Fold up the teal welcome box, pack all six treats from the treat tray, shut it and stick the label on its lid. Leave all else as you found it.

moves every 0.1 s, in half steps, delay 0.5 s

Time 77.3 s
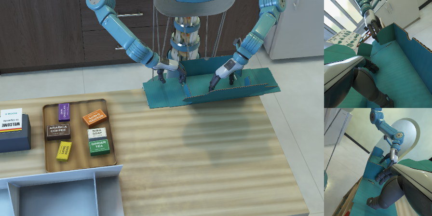C547 R527850614520598500598480501052t515513624i522581625m504581625e453793665 L580854611500600498584501554088t515506624i521402626m504403625e634802686

R458460475501498482500t500489500i500511500m500511500
R448440466503500468500t500484500i500515500m500515500
R462432469509504457500t500483500i499514501m500517500
R487438475519510454500t500485499i500514499m500515500
R505452481529520461500t500491498i500509498
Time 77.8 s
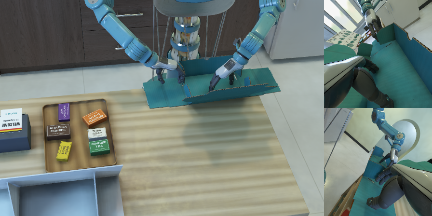C547 R527850614521598500598479501053t515513624i522581625m504581625e453793666 L580854611500600498584501554088t515506624i521402626m504403625e634802686

R513468485537528471500
R516478486542532477500e500508511
R519486487544532481500e499506512
R520492491546532484500
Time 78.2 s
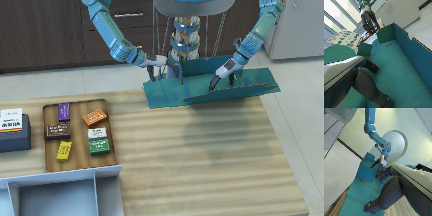C547 R519837608544590503590456498090t515494625i521599626m504599626e451792667 L580854611500600498584501554088t515506624i521402626m504403625e634802686

R521494493546532486500
R519494494547532488500
R519496494547532488500
R519498494545532489500
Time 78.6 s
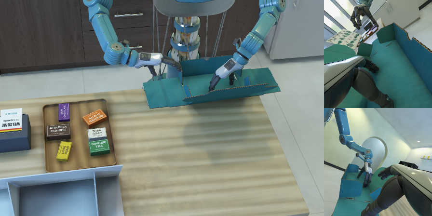C547 R523829605565574516573443463096t515488623i521606624m504606626e451794669 L580854611500600498584501554088t515506624i521402626m504403625e634802686

R522500495546532486500
R524504496546530484500
R530508498545526478500e504508509
R537512499543522473500
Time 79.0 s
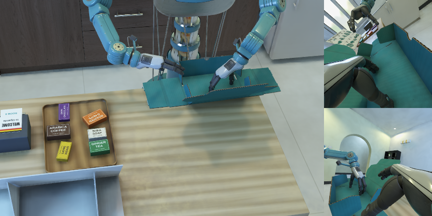C547 R528827605576561522556456430096t515488623i521606624m504606626e450795672 L580854611500600498584501554088t515506624i521402626m504403625e634802686

R545522502534516463500
R555532506523508453500
R550536509510502458500
R528534503503500477500
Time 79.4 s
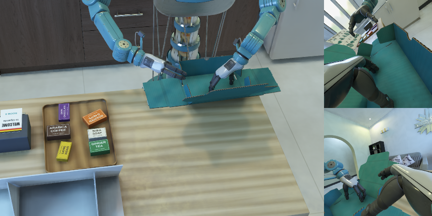C547 R534827604587543523534478409096t515488623i521606624m504606626e449796675 L580854611500600498584501554088t515506624i521402626m504403625e634802686

R506532499
R499526498
R500518500
R500512500
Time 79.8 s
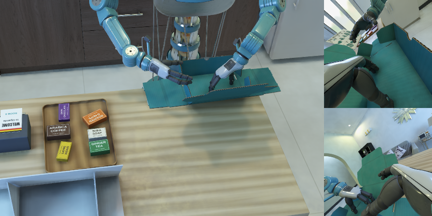C547 R544831606597512522523487404096t515488623i521606624m504606626e465807679 L580854611500600498584501554088t515506624i521402626m504403625e634802686

hold
hold
R499512503496500502500t496503501i500497501m498499500
R498514505493500499500t496511501i500488502m498493500
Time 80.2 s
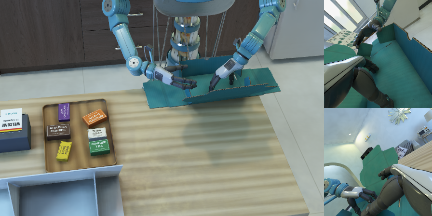C547 R545835606597508522523486404096t517488623i521606624m505606625e470809679 L580854611500600498584501554088t515506624i521402626m504403625e634802686

R499516507493500499500t496514501i500484502m499488500
R501516508493500499500i500487500m499488500
R501518506494498501500t495506499i500490500m499488500
R501520506496498500500t495507499i500490500m499488500
R500522509496500500500t493509499i500488500m499488500
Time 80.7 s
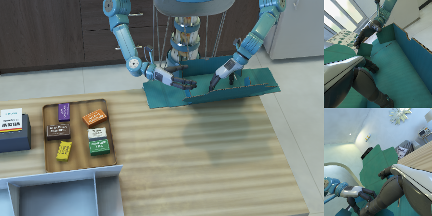C547 R545836606597509522523483404093t519495625i521601625m505605625e470809679 L580854611500600498584501554088t515506624i521402626m504403625e634802686

R500524511496500500500t493510499i500489500m498488500
R498526510496500500500t493509500i500488500m498488500
R497528508496500500500t493508500i500487500m498488500e519508505
R496530506498500501500t494502501i500487500m498488500e519506503
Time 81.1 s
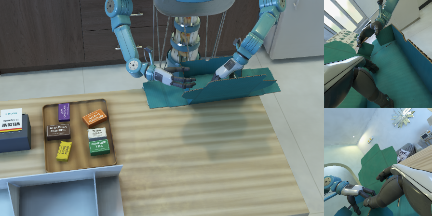C547 R545837607597509522523479405062t522512625i521586626m506592625e472810679 L580854611500600498584501554088t515506624i521402626m504403625e634802686

R498530505499498503500t494500501i500493500m498488500
Rt495501499i499494498m498498499
R501524502503500503500t497517493i499484494m498495497
Rt499525487i499478490m499493496
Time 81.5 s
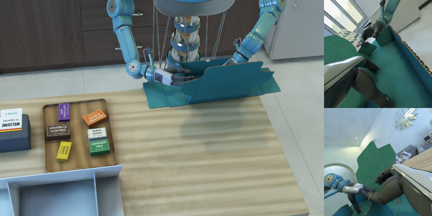C547 R545839608597508521523473407024t521533624i521569626m506574625e475811679 L580854611500600498584501554088t515506624i521402626m504403625e634802686

R501520497t499517491i499485494m499494498
Rt499512494i498488495m499500500
R499516494t499506497i498490496m499504502
Rt499501500i500493498m498505503
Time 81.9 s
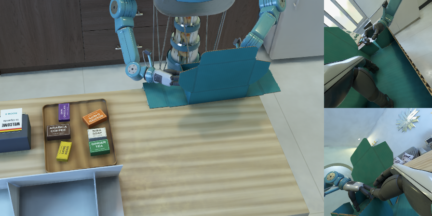C547 R544840609597509522523470407005t520542622i521560625m506564624e476811679 L580854611500600498584501554088t515506624i521402626m504403625e634802686

Rt499497501i501496499m498506503
Rt499495502i500498499m498507503
R499516494t498494503i500499500
Rt498493502i500501500
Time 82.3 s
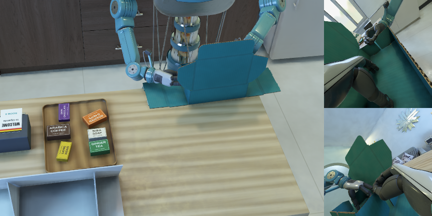C547 R545841610597509521523470407000t517548619i520557624m506555621e477811679 L580854611500600498584501554088t515506624i521402626m504403625e634802686

Rt498493502m498507502
Rt498493502i500502501
Rt498493502
Rt498493502m498506502
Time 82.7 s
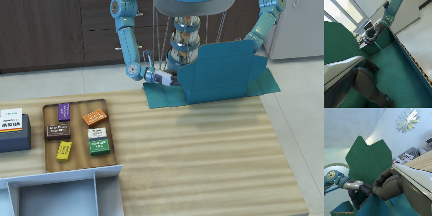C547 R545841610597509521523470408000t517544621i521556624m506557622e477811679 L580854611500600498584501554088t515506624i521402626m504403625e634802686

Rt498493502i500501500 Li500501500m500501501
L505510502t501488502i500508501m500505501
Rt497493502 L504486500t501471502i499518501m500510501
L505454502t502457498i499527500m501517500
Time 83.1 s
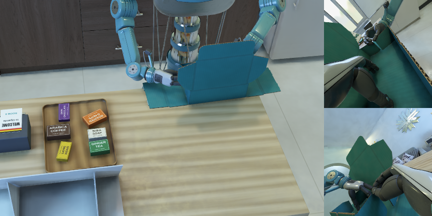C547 R545841610597509521523470408002t517542622i521559625m506559623e477811679 L580854611500600498584501554088t515506624i521402626m504403625e634802686

L505420507t502461493i499525497m501515498
L510406518501502502500t503467487i500529491m500521496
Rt497494501i500499500 L516406521498502505500t499519501i501492500m500504501
Rt497495501 L535422530494506516500t498530505i501482502m500496502
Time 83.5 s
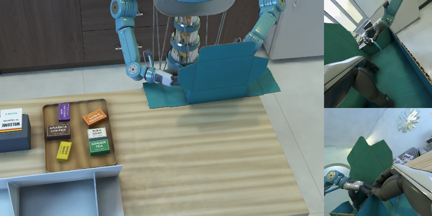C547 R545841609597509521523470407004t518541622i521559625m506560624e477811679 L580854612500600500584500554070t515494626i521411627m504407625e634802686

Rm499502501 L558446547487514530500e566504571
R498516501505500502500t497497501i500498499m499501500 L575470561481518541500
Rt497499501i500497499 L578488568478518545500
L578500573476512545500t500502500
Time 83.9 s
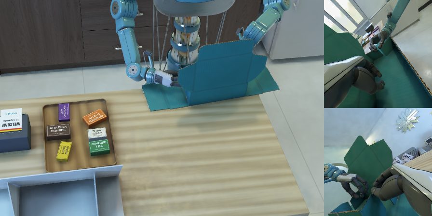C547 R545841609597508521523470407004t519541622i521559625m505562624e477811679 L582835615499600498584502554009t517457619i520439622m504427623e641799686

Rt497499500m498500500 L577512575476508545500
R497514499t497498501 L574524579478502545500
Rt497495501i500501500m498501501 L569536577479494542500
Rt497494502 L562546577483484536500
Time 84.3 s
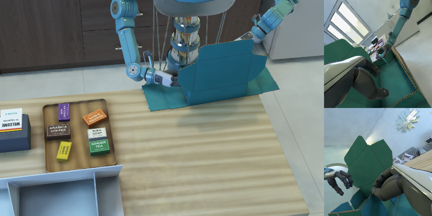C547 R545841609597508521523470407003t519542622i521558625m506562624e477811679 L593827624477597489586526544051t515485625i521420625m504420625e656800705

Rt497494502i500502501m499502501 L553554577485474531500
Rt497493502 L543556568489460520500
L530554554496450511500
Rt497493502i500501500 L522552545501446502500
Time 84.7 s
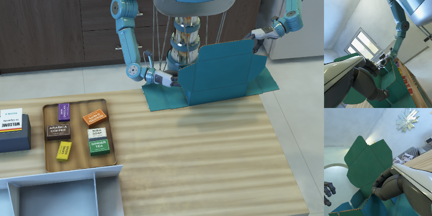C547 R545841609597508521523470407002t518543622i521557624m505562624e477811679 L609829642445579474572561533052t515487625i521420625m504419625e658801730

L518550540503444497500
Rt497492502 L516558532503446497500
L518574521499452498500
L517590508493460503500e422528486
